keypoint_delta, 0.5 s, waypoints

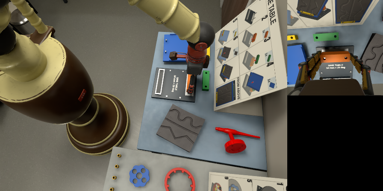R 112 735 390, 0 100 0, -18 0 -98, 95. Camera 793, -12 91 41, 99 13 0

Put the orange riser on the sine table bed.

R499520500498499490502499511
